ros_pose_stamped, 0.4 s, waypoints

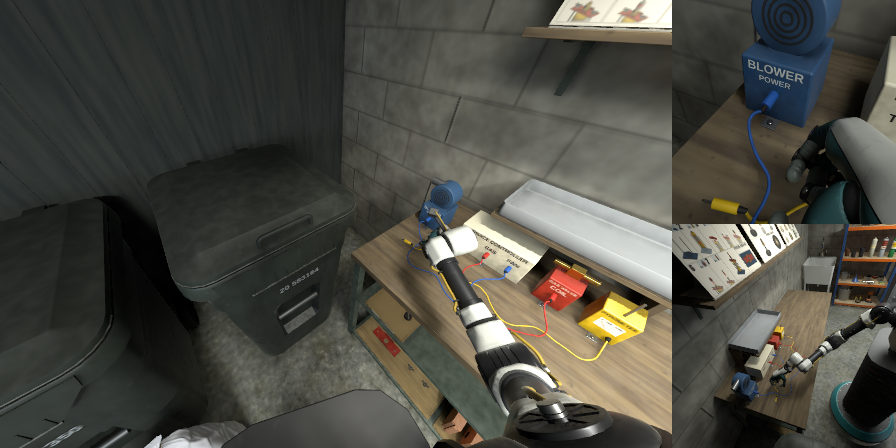R 558 -506 67, 46 26 -85, 47 -88 -2, 14, tips 17 26 106, 17 68 108, 6 44 74, -10 40 66, -21 39 59. Base. Camera 96 -28 676, 70 -20 -68, -27 -96 1
pose: {position: {x: 0.5575, y: -0.5059, z: 0.0665}, orientation: {x: -0.934, y: -0.231, z: -0.263, w: 0.075}}
gripper: {position: 0.0145}
thumb: {thumb_x: 0.0173, thumb_y: 0.0263, thumb_z: 0.1064}
index: {index_x: 0.0172, index_y: 0.0679, index_z: 0.1075}
middle: {middle_x: 0.0064, middle_y: 0.0436, middle_z: 0.0739}
ring: {ring_x: -0.0098, ring_y: 0.0401, ring_z: 0.0661}
little: {little_x: -0.0212, little_y: 0.0392, little_z: 0.0594}
base: {forward: 0.0000, left: 0.0000, turn_left: 0.000}

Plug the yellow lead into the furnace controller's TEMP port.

pose: {position: {x: 0.5773, y: -0.4897, z: 0.0407}, orientation: {x: -0.926, y: -0.270, z: -0.253, w: 0.075}}
thumb: {thumb_x: 0.0172, thumb_y: 0.0262, thumb_z: 0.1064}
index: {index_x: 0.0171, index_y: 0.0684, index_z: 0.1074}
middle: {middle_x: 0.0064, middle_y: 0.0431, middle_z: 0.0744}
ring: {ring_x: -0.0098, ring_y: 0.0401, ring_z: 0.0662}
little: {little_x: -0.0209, little_y: 0.0391, little_z: 0.0593}
base: {forward: 0.0000, left: 0.0001, turn_left: 0.000}
